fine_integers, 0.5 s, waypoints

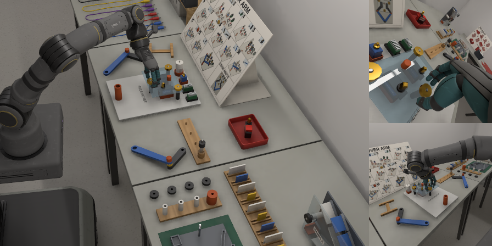R 490 105 64, 0 0 -100, 34 -94 0, 37, tips 12 15 104, 18 64 105, 4 63 105. Camera 353 -1159 1134, 14 69 -71, 99 -16 4
48965,10501,6407,30915,5492,27,3664,1230,1454,10402,1827,6406,10549,369,6350,10507

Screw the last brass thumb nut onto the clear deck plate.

48892,10443,7745,29461,10856,33,3684,1249,1463,10404,1820,6333,10561,377,6342,10511
